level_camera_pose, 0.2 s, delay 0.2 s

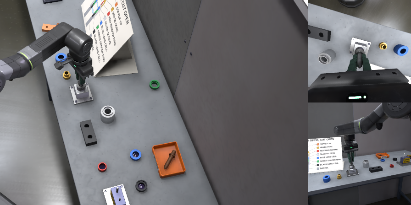R -119 1472 1025, 0 100 0, -62 0 78, 15. Camera 1582, 10 84 53, 99 -12 0
R470868506500600500438500578015

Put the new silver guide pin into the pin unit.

R470869506500600500438500578000
